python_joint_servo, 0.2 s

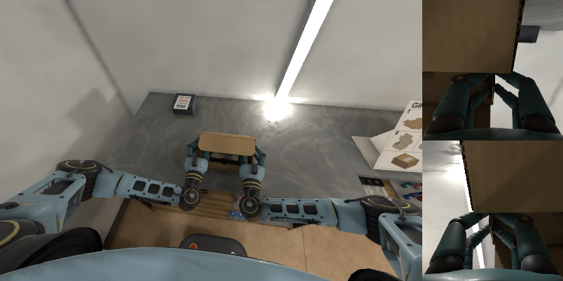R joints 44 38 -103 114 -51 -92 19, 469 -112 123, 100 -5 -1, 5 100 3, 0, tips 19 -9 129, 19 3 129, -19 5 130, -19 -8 131. L joints 46 37 -104 113 -51 -89 19, 475 93 123, 100 -1 -1, 1 100 -3, 0, tips 19 8 130, 19 -4 129, -19 -5 130, -19 8 131. Torso joints 682. Base. Head 7 53. Camera 126 9 614, 60 7 -80, 12 -99 0
right.servo_j([0.775, 0.661, -1.802, 1.992, -0.897, -1.614, 0.336])
right.gripper.move(0.000)
right.move_thumb(0.019, -0.009, 0.129)
right.move_index(0.019, 0.003, 0.129)
right.move_middle(-0.019, 0.005, 0.130)
right.move_ring(-0.019, -0.008, 0.131)
left.servo_j([0.798, 0.638, -1.811, 1.974, -0.889, -1.557, 0.339])
left.gripper.move(0.000)
left.move_thumb(0.019, 0.008, 0.130)
left.move_index(0.019, -0.004, 0.129)
left.move_middle(-0.019, -0.005, 0.130)
left.move_ring(-0.019, 0.008, 0.131)
torso.move(0.682)
base.move(0.000, 0.000, 0.000)
head.move(0.120, 0.920)

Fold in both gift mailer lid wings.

right.servo_j([0.772, 0.659, -1.816, 1.973, -0.926, -1.611, 0.343])
right.move_thumb(0.019, 0.011, 0.119)
right.move_index(0.019, -0.023, 0.111)
right.move_middle(-0.019, -0.023, 0.111)
right.move_ring(-0.019, 0.024, 0.108)
left.servo_j([0.793, 0.637, -1.828, 1.945, -0.929, -1.550, 0.361])
left.move_thumb(0.019, -0.011, 0.119)
left.move_index(0.019, 0.022, 0.112)
left.move_middle(-0.019, 0.024, 0.108)
left.move_ring(-0.019, -0.024, 0.109)
head.move(0.122, 0.920)
